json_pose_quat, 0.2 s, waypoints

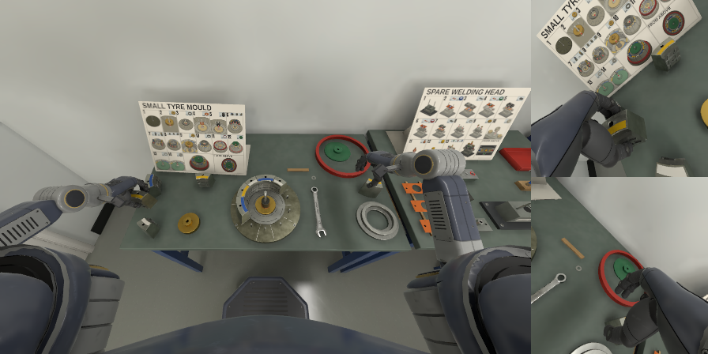R 469 -342 172, 0 0 -100, 98 18 0, 54, tips 15 12 124, 23 81 126, 6 81 125, -10 40 66, -21 39 59. L 416 449 106, 0 0 -100, -99 13 0, 34, tips 15 -22 124, 24 -71 126, 5 -71 125, -10 -42 56, -22 -42 51. Base. Head 0 56. Camera 104 1 703, 56 0 -83, 0 -100 0
{"right": {"position": [0.469, -0.342, 0.172], "rotation": [0.000, -0.642, -0.767, 0.000], "gripper": 0.054, "thumb": [0.015, 0.012, 0.124], "index": [0.023, 0.081, 0.126], "middle": [0.006, 0.081, 0.125], "ring": [-0.010, 0.040, 0.066], "little": [-0.021, 0.039, 0.059]}, "left": {"position": [0.416, 0.449, 0.106], "rotation": [0.002, -0.661, 0.751, 0.001], "gripper": 0.034, "thumb": [0.015, -0.022, 0.124], "index": [0.024, -0.071, 0.126], "middle": [0.005, -0.071, 0.125], "ring": [-0.010, -0.042, 0.056], "little": [-0.022, -0.042, 0.051]}, "base": [0.000, 0.000, 0.000], "head": [0.002, 0.972]}

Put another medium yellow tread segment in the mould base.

{"right": {"middle": [0.007, 0.082, 0.125]}, "left": {"position": [0.418, 0.448, 0.140], "rotation": [0.001, -0.660, 0.751, 0.000], "gripper": 0.019, "thumb": [0.020, -0.064, 0.106], "index": [0.021, -0.046, 0.117], "middle": [0.005, -0.048, 0.116], "ring": [-0.011, -0.042, 0.057], "little": [-0.021, -0.041, 0.052]}}
